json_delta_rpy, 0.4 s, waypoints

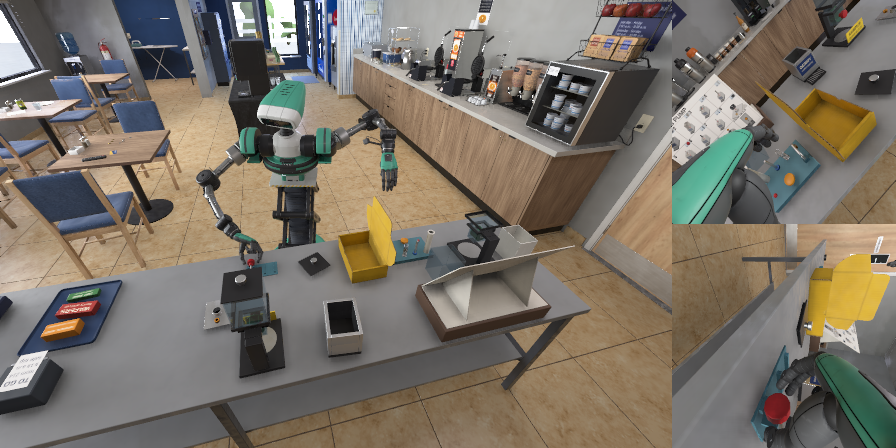R 636 -114 32, 77 18 -61, -22 98 0, 44, tips 15 16 125, 24 76 126, 7 76 126, -10 40 66, -22 39 60. L 361 500 294, 0 0 -100, -100 0 0, 96, tips 15 26 115, 21 -118 116, 4 -119 117, -12 -120 113, -29 -116 93. Base. Camera 1545 307 963, -79 -2 -61, -2 100 -1

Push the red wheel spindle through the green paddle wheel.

{"right": {"position": {"x": 1.0, "y": -0.6, "z": -2.8}, "rotation": {"roll": -0.1, "pitch": -0.1, "yaw": 0.0}, "grip": 0.27, "thumb": {"thumb_x": 0.0, "thumb_y": 9.7, "thumb_z": 0.0}, "index": {"index_x": 0.0, "index_y": -10.1, "index_z": 0.0}, "middle": {"middle_x": 0.0, "middle_y": -10.1, "middle_z": 0.0}, "ring": {"ring_x": 0.0, "ring_y": 0.0, "ring_z": -0.2}, "little": {"little_x": 0.4, "little_y": 0.1, "little_z": -0.6}}, "left": {"position": {"x": 0.1, "y": 0.1, "z": 0.0}, "thumb": {"thumb_x": -0.1, "thumb_y": 0.9, "thumb_z": -0.2}, "ring": {"ring_x": 0.1, "ring_y": 0.7, "ring_z": 0.1}, "little": {"little_x": 0.0, "little_y": -0.2, "little_z": 0.0}}, "base": {"forward": 0.0, "left": -0.2, "turn_left": 0.0}}
